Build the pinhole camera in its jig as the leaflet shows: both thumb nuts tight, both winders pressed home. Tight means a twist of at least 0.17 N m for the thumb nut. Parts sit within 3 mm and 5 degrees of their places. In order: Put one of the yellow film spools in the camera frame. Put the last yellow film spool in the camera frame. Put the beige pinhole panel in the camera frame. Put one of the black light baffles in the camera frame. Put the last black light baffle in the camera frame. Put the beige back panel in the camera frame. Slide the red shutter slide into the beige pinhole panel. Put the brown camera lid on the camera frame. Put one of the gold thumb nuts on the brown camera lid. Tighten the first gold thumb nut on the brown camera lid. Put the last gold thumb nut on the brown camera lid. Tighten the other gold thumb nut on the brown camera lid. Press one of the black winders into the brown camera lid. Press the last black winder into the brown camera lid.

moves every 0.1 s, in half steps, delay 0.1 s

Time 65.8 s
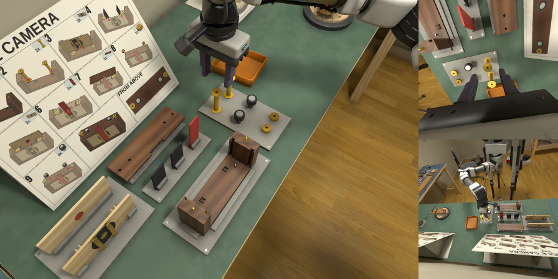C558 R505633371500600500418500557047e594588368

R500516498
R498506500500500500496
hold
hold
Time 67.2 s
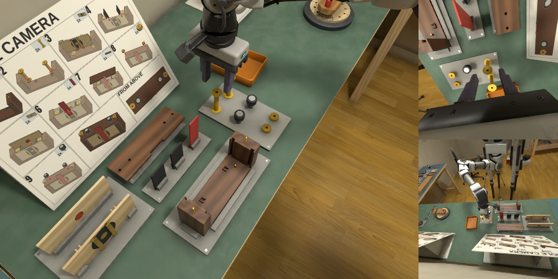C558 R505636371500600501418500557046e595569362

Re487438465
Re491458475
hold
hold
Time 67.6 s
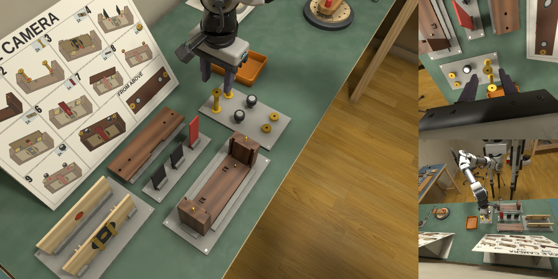C558 R505636371500600501418500557046e593560357

R500506500
R500514498e504518512
R500522498e505534520
R502530498e505542524
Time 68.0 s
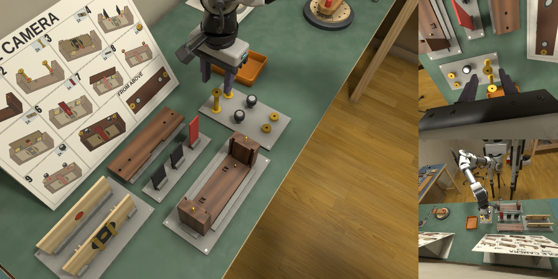C558 R505637371500600500418500557046e593563359

R502532498e505546524
R502532498e505546522
R500524498e504538518
R500516500
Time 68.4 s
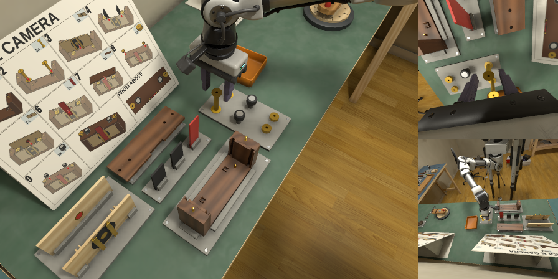C558 R505643370500600500418500557046e594570362

hold
Re500508502
hold
hold
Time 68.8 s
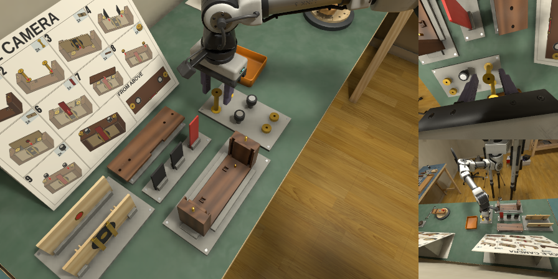C558 R505645370500600501418500557046e594573364

R500500500500500500495
hold
hold
R500500500500500500495
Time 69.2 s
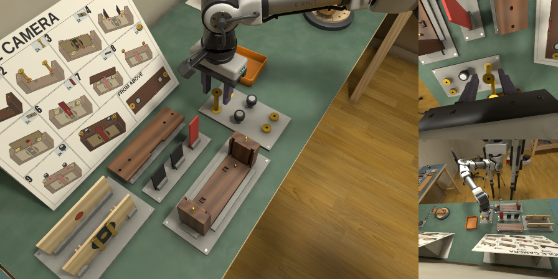C558 R505645370500600501418500557041e595574364

R500500500500500500495
R500500500500500500495
R500500500500500500495
R500500500500500500495
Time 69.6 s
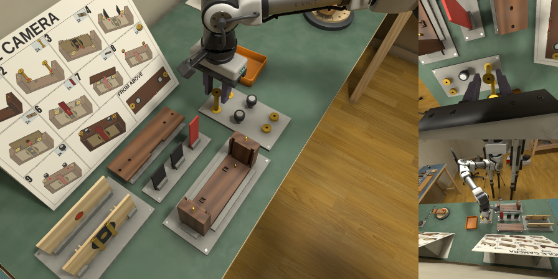C558 R505645370500600501418500557031e595574364

R500500500500500500495
R500500500500500500495
R500500500500500500495
hold
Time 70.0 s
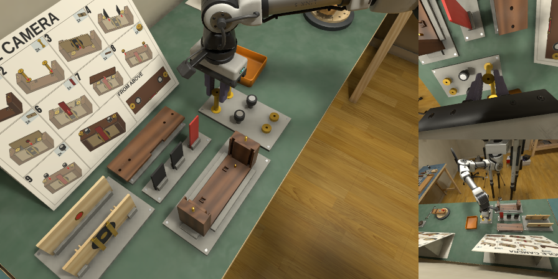C558 R505645370500600501418500557024e595574364

hold
R500500500500500500495
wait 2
R500492500e502504502
R500482500e503508504
R500470500e505512505
R500458500e503516508
R500444500e503512504
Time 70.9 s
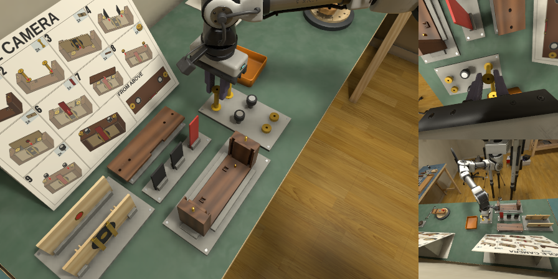C558 R505642370500600500418500557024e595575364

R500436500
R503434496
R504436485
R506448471e504496499
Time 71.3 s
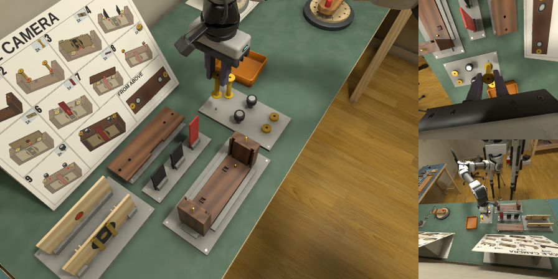C558 R505629370500600500418500557024e596574364

R510462454
R512480442e510500503
R515488433
R518496423
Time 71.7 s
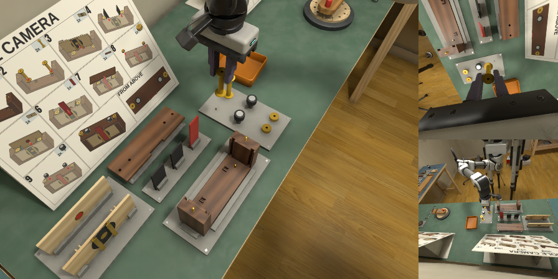C558 R508621360500600501418499557024e598572364

R521498414
R523500414e504512503
R522498420e499522508
R517502433
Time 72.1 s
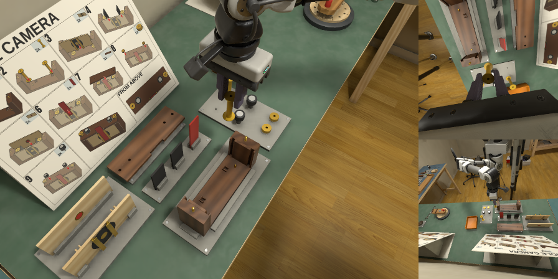C558 R512620342500600501418499557024e599573364

R514508442
R512522454
R508536467
R503550479
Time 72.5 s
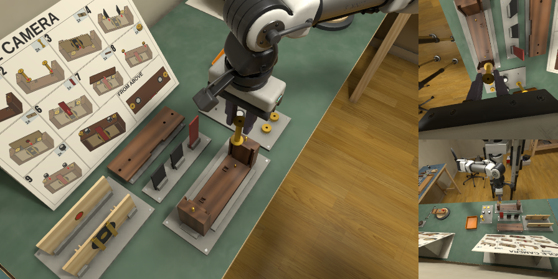C558 R515623331500600501418500557024e598574364

R501558490
R500556498
R500548500
R500534500
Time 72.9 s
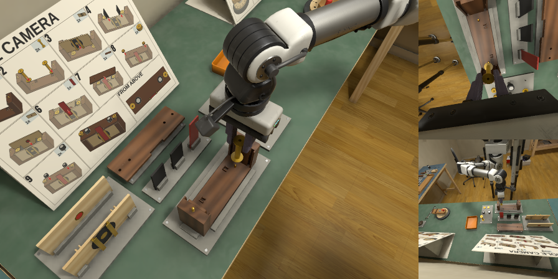C558 R515633329500600501418500557024e598577365

R500522500
R500512500
hold
hold
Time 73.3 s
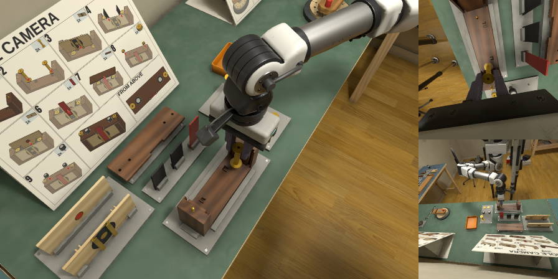C558 R515638329500600501418500557024e598580366

hold
R500506500
R498512500
R498516500
R498516502
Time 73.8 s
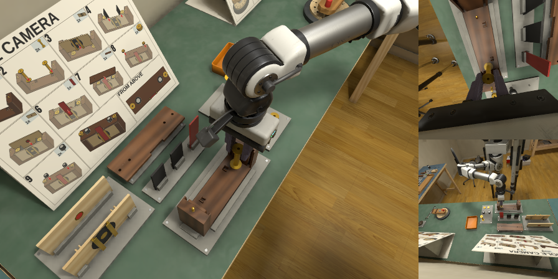C558 R515640329500600500418500557024e597581366

R500514502
R500510502
hold
hold
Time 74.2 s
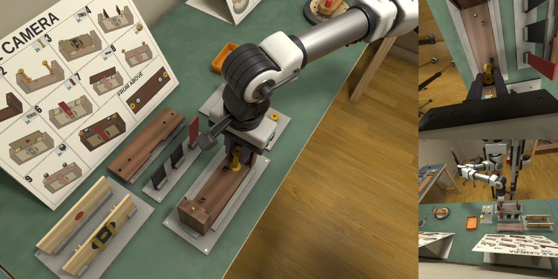C558 R515643330500600500418500557024e597582367

R500500500500500500520
hold
hold
hold
hold
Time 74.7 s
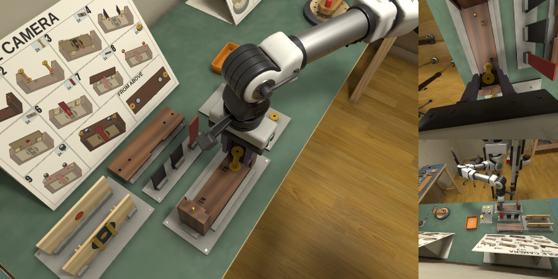C558 R515643330500600500418500557044e597582367

hold
R500492500
R500480500
R500466500
R500456502
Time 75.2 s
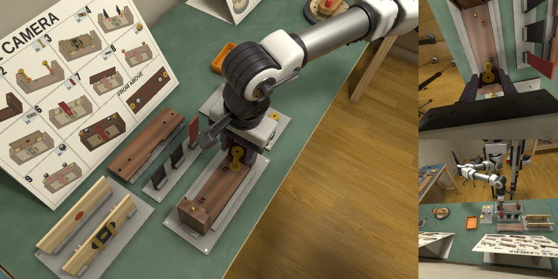C558 R515640330500600500418500557044e598580366

R501454508
R500456516
R500470532
R498486547
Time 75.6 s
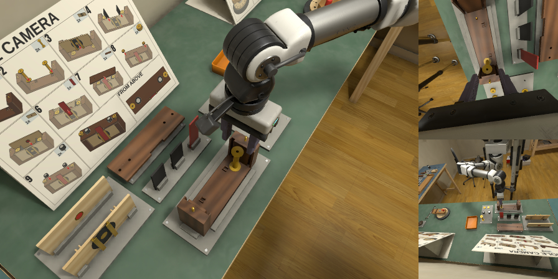C558 R515631332500600500418500557044e599577365

R496498563
R496504573
R495506585
R495506596
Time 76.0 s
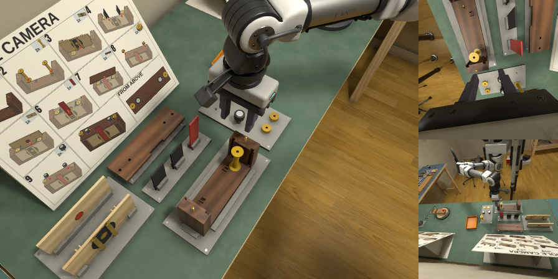C558 R514630343500600500418500557044e602578366

R496504603
R498504601
R498504593
R499504581
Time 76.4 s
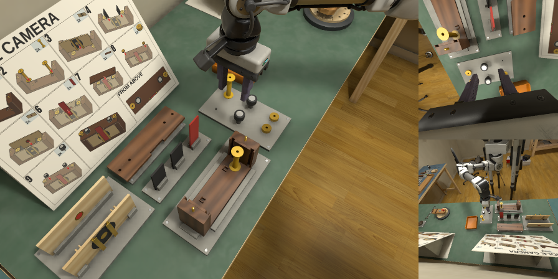C558 R513631364500600500418500557044e603582367

R497506567
R497514553
R497528539
R500542526
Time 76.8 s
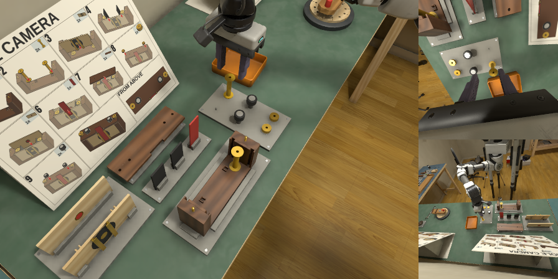C558 R513633378500600500418500557044e602584368

R500548514
R499548506
R500536502
R500522500
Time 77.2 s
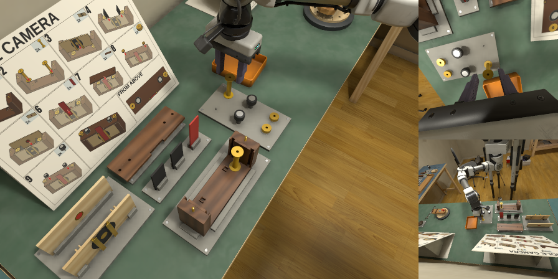C558 R513642382500600500418500557044e602589369

R500510498
hold
hold
hold
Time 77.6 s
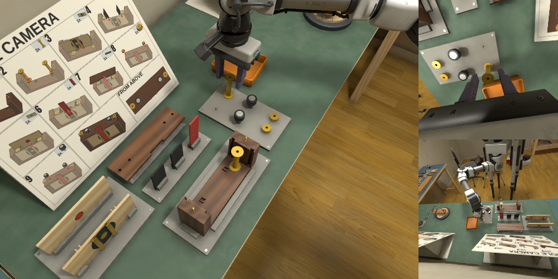C558 R513645382500600500418500557044e602590369

R500500500500500500495
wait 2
R500500502500500500495
hold
R500500500500500500495
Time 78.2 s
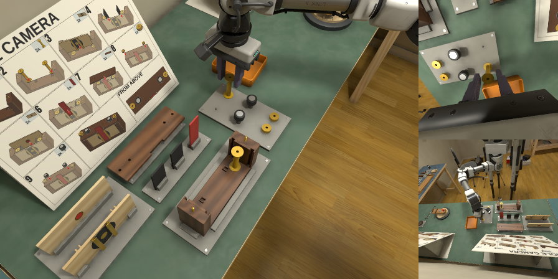C558 R513645382500600500418500557034e602590369

hold
R500500500500500500495
hold
R500500500500500500495
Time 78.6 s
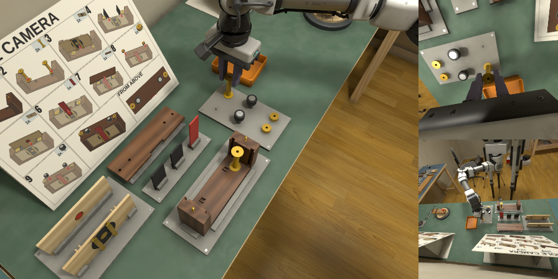C558 R513645382500600500418500557024e602590369

hold
hold
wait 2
R500492500
R500482500
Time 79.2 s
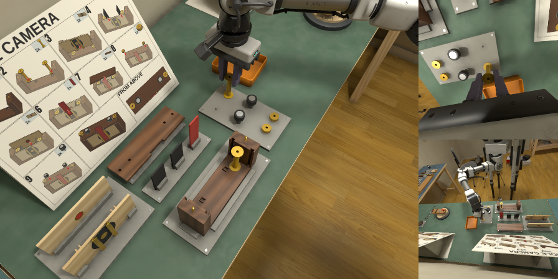C558 R513645382500600500418500557024e602590369

R500468500
R500458498
R500446498
R500438500
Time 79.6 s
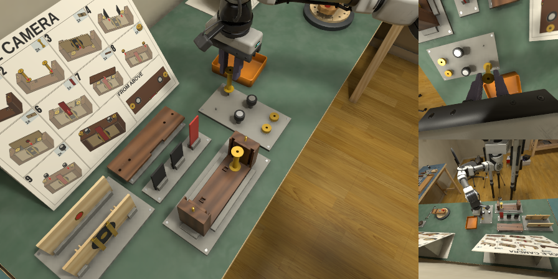C558 R513638382500600500418500557024e602587368

R499438492
R498444482
R495456464
R492470453
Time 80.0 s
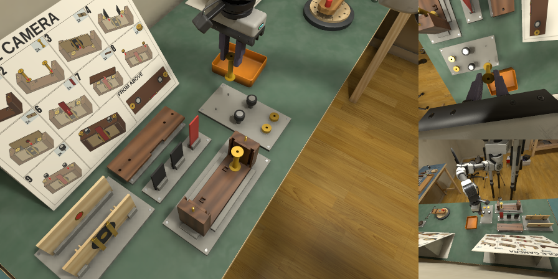C558 R512626380500600500418500557024e601581367

R488486441
R485494433
R484498424
R483500416
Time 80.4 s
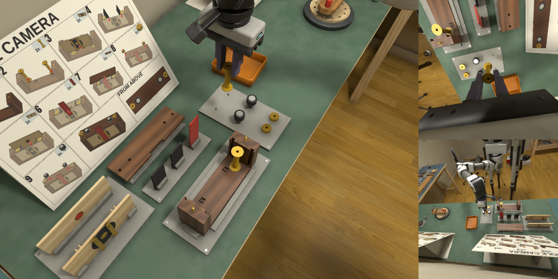C558 R509623365500600501418500557024e599577366

R483502405
R482504399
R480502396
R478500396
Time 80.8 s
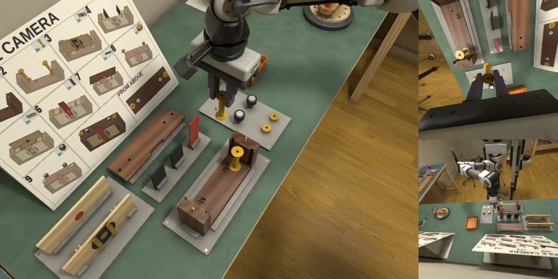C558 R506623347500600501418500557024e595576365

R478498396
R480498396
R481498402
R482500410e446506487
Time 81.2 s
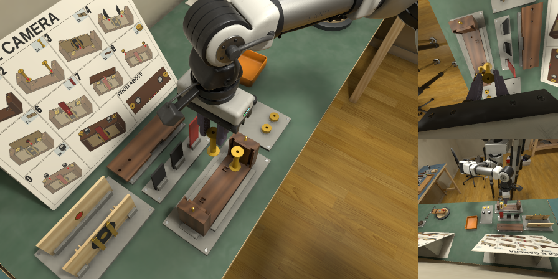C558 R501623323500600501418500557024e583572361

R486500423e447524493
R487502435
R489510447
R490524455
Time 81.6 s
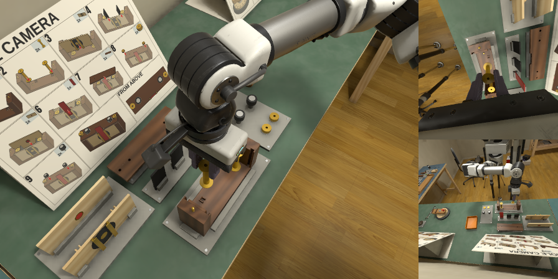C558 R499624309500600501418500557024e574574358

R494538471
R496548486
R499552496
R500548500
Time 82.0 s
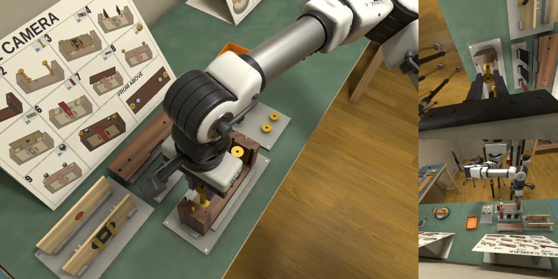C558 R498631305500600500418500557024e571576358

R502536500
R502522500
R500510500
R500504500
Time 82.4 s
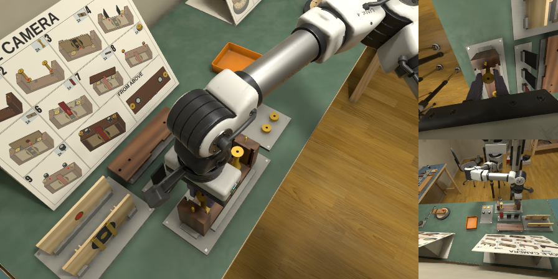C558 R498638305500600500418500557024e570580359

hold
hold
R498504502
R498510502
R498516502
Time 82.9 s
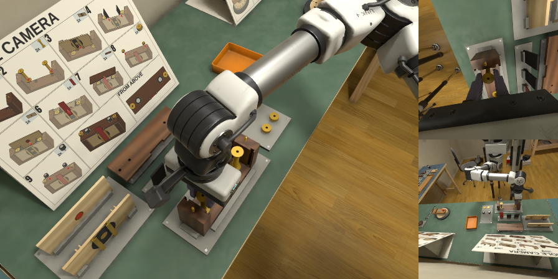C558 R498639305500600500418500557024e570580359

R500516500
R500514500
R502510500
R500506500
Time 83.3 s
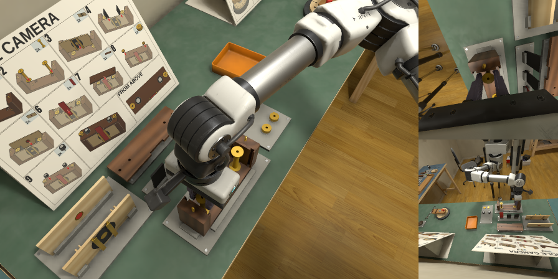C558 R498642305500600500418500557024e570581360

R500502500
hold
hold
R500500500500500500515
R500500500500500500512
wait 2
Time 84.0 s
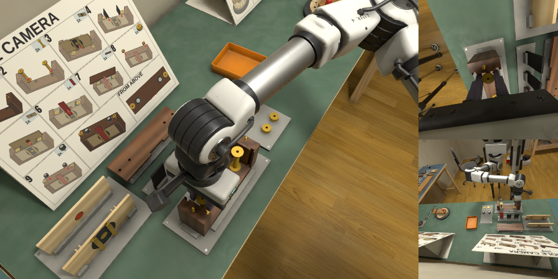C558 R498642305500600500418500557024e570582360

hold
hold
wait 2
R500492500
R500482500
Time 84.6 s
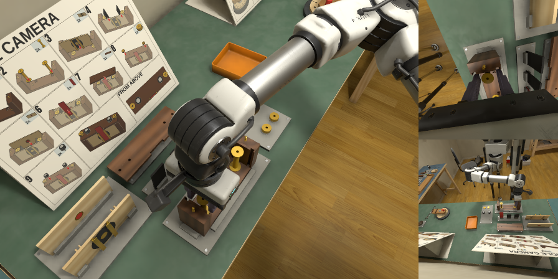C558 R498642305500600500418500557036e570582360

R500468500
R498460500
R494456497
R485458494
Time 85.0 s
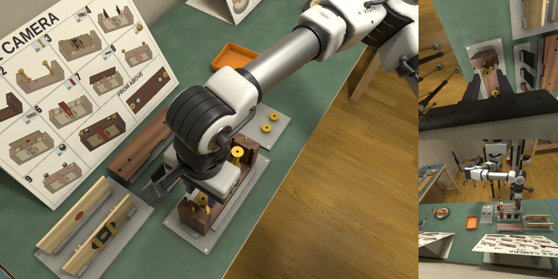C558 R497636305500600500418500557036e570579359

R471470492
R458484488500500500503
R445494481
R435498479
